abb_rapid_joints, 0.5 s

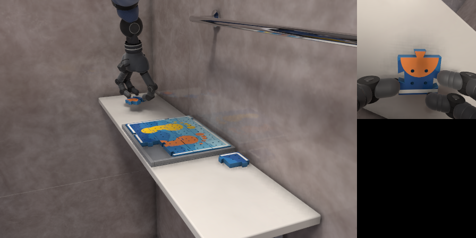R joints 106 9 -112 99 -61 7 58, 739 152 47, 9 13 -99, -54 84 6, 39, tips 0 -33 159, 15 35 162, -15 22 157. Torso joints 580. Base. Camera 392 -1073 403, 36 87 -33, 92 -38 0
MoveAbsJ [105.9,8.9,-111.9,98.8,-61.1,6.9,58.2], vmax, fine, tool0;
g_MoveTo 39.0;
Set_thumb [0.0,-32.6,159.1];
Set_index [15.2,35.5,161.8];
Set_middle [-15.2,22.4,157.0];
Set_torso [580.0];
Set_base [0.0,0.0,0.0];

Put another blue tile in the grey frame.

MoveAbsJ [109.9,17.2,-118.1,104.5,-56.0,15.0,16.2], vmax, fine, tool0;
g_MoveTo 24.5;
Set_thumb [0.0,-22.9,154.9];
Set_index [15.2,20.3,155.7];
Set_middle [-15.2,22.1,156.8];
